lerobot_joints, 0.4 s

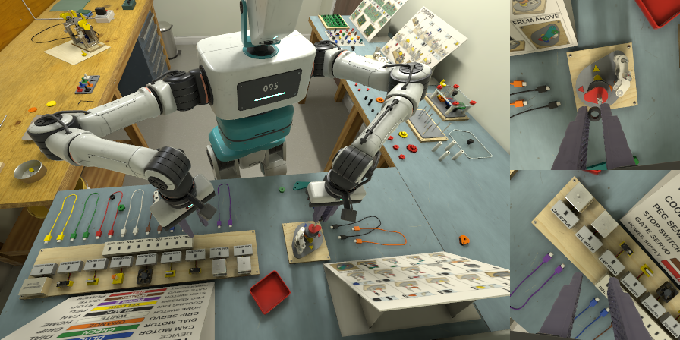R joints 107 70 -94 116 -79 97 27, 389 -320 196, 1 1 -100, 34 -94 0, 34. L joints 106 11 -104 81 107 -83 48, 483 20 158, 0 1 -100, -31 -95 -1, 17. Torso joints 368. Base. Camera 663 -285 782, -53 25 -81, 40 92 2
{"right_j1.pos": 107.5, "right_j2.pos": 69.9, "right_j3.pos": -94.2, "right_j4.pos": 116.5, "right_j5.pos": -79.4, "right_j6.pos": 97.4, "right_j7.pos": 27.4, "right_grip.pos": 27, "left_j1.pos": 105.6, "left_j2.pos": 11.4, "left_j3.pos": -103.7, "left_j4.pos": 80.7, "left_j5.pos": 107.0, "left_j6.pos": -83.0, "left_j7.pos": 48.5, "left_grip.pos": 13, "t1.pos": 367.5, "forward.pos": 0.0, "left.pos": 0.0, "turn_left.pos": 0.0}

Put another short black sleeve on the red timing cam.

{"right_j1.pos": 107.6, "right_j2.pos": 69.9, "right_j3.pos": -94.2, "right_j4.pos": 116.3, "right_j5.pos": -79.6, "right_j6.pos": 98.1, "right_j7.pos": 27.5, "right_grip.pos": 27, "left_j1.pos": 104.1, "left_j2.pos": 10.0, "left_j3.pos": -104.0, "left_j4.pos": 79.6, "left_j5.pos": 105.8, "left_j6.pos": -81.8, "left_j7.pos": 48.9, "left_grip.pos": 0, "t1.pos": 367.7, "forward.pos": 0.0, "left.pos": 0.0, "turn_left.pos": 0.0}
